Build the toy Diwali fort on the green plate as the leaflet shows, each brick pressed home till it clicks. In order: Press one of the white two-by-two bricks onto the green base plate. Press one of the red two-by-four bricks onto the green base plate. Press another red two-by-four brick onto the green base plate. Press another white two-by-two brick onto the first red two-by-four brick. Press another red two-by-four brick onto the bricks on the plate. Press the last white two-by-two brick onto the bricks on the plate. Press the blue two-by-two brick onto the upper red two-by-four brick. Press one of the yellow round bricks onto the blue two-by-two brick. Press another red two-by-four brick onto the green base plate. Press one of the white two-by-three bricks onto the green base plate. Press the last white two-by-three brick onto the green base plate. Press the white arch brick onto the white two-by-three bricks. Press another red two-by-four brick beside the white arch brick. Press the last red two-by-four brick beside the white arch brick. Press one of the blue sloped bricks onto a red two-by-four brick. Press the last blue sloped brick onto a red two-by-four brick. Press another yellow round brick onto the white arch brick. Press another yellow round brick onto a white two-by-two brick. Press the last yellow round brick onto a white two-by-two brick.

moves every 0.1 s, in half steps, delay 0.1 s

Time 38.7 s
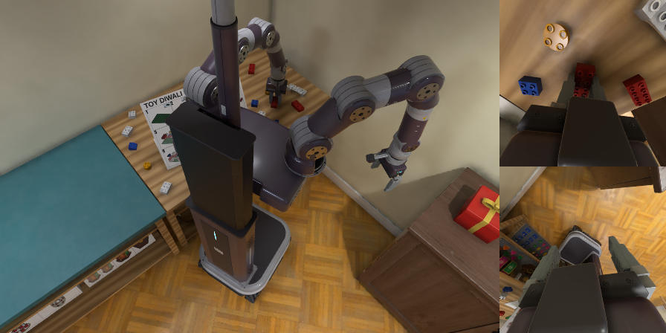C556 R628752406500600500526500403094e607628402 L536780534499600500598500479031e513665503

L460460511500504500500
L433456520500508500500
L410462533500512500500
L398472543498516501500
L392480549498518501500
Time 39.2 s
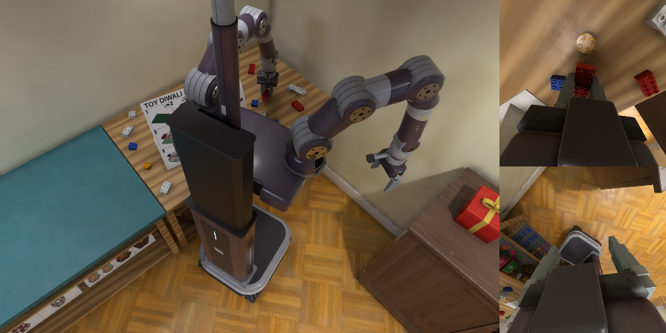C556 R628752406500600500526500403094e607628402 L522771538500600501596500473031e504654506

L390486550500518500500
L389492549501518502500
L387496550501518502500
L387500545501518502500
L383502543501518502500
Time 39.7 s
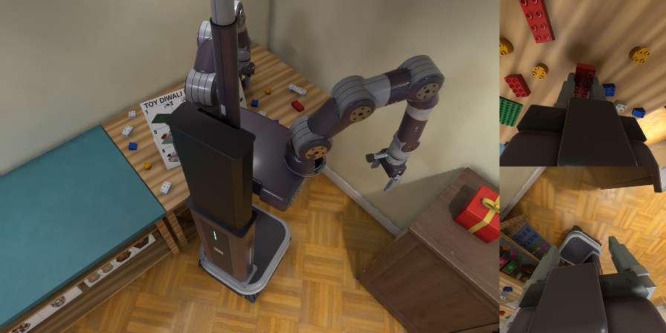C556 R628752406500600500526500403094e607628402 L494768552501600499591499458031e484653514

L382504537501520502500
L380506531501520502500
L380510519501518502500
L379512508501518502500
L376510493501518502500
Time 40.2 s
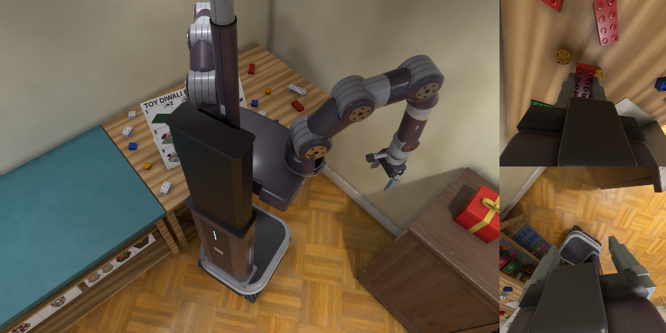C556 R628752407500600500526500403094e607628402 L462770561501600499582499442031e464658518

L376510477501518502500
L383510466501518502500
L392512453501518502500
L405514448501516502500
L420514450499512503500
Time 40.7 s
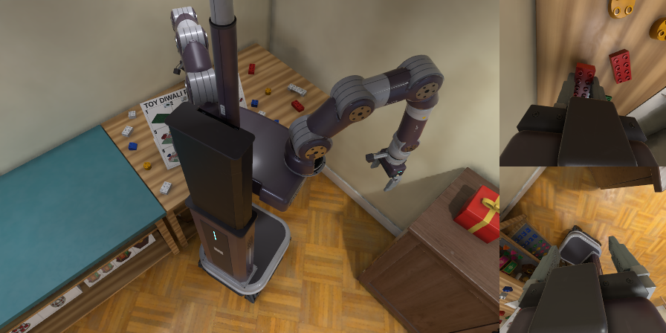C556 R628752407500600500526500403094e607628402 L431773556501600500571499429031e443661514

L444512462
L467512473500502500500
L484508486500502500500
hold
hold
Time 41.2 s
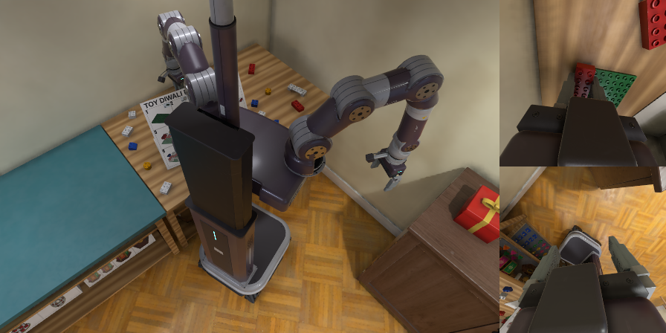C556 R628752407500600500526500403094e607628402 L418776547501600500567499426031e434663510

hold
hold
hold
L501496497
hold
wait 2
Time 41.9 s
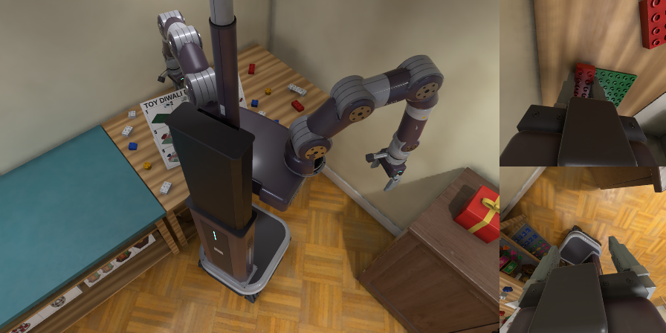C556 R628752407500600500526500403094e607628402 L418776547500600500566500425031e435662510

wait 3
L494500494
L488502488500498500500
L489502490
L494502494
L498504497
L498506497
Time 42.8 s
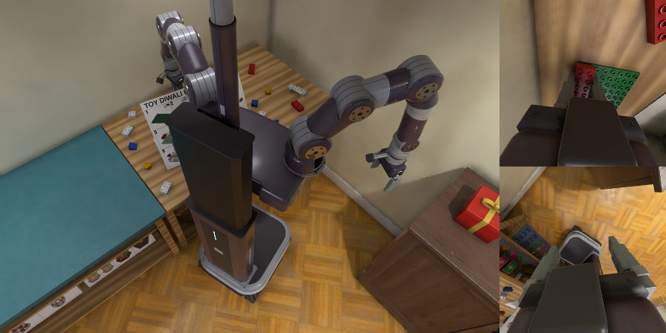C556 R628752407500600500526500403094e607628402 L416777546500600500567499426031e433663510

L499508498
L499510498
L501514497
L501520497
L501524497
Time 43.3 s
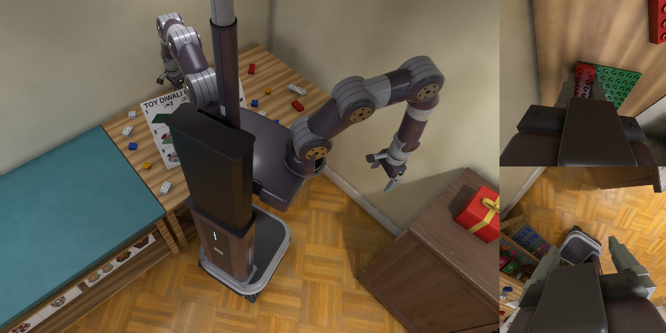C556 R628752406500600500526500403094e607628402 L416778546500600500567500426031e433664510

L499526498
L499524498
hold
hold
L499512498
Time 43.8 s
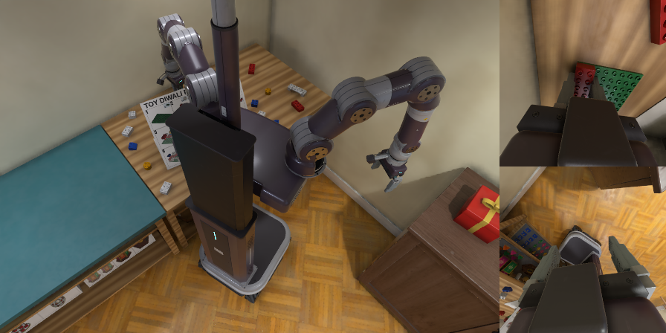C556 R628752406500600500526500403094e607628402 L416779546499600500567500426031e433665510

L499502498
L499500498
L501498497500500500514
L500498496502500499510
hold
